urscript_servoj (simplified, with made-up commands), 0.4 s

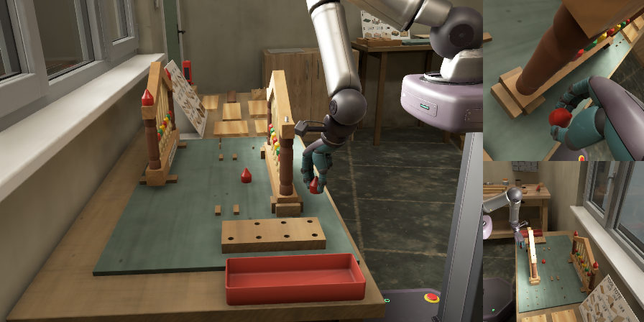R joints 19 65 40 126 77 -67 -7, 378 21 73, -3 9 -100, 35 -93 -10, 23, tips 15 28 124, 23 66 125, 6 66 125, -10 41 57, -21 41 52. Torso joints 731. Base. Camera 583 987 510, -2 -94 -35, -100 3 -3
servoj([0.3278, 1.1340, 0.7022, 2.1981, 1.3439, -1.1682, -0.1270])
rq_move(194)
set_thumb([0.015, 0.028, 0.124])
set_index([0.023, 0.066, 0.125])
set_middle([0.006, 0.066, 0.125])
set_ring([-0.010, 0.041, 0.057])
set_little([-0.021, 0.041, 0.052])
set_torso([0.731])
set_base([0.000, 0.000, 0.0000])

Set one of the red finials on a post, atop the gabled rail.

servoj([0.3360, 1.1052, 0.7012, 2.2381, 1.3095, -1.1551, -0.1521])
rq_move(233)
set_thumb([0.016, 0.040, 0.121])
set_index([0.023, 0.059, 0.124])
set_middle([0.006, 0.060, 0.123])
set_ring([-0.011, 0.042, 0.056])
set_little([-0.021, 0.042, 0.051])
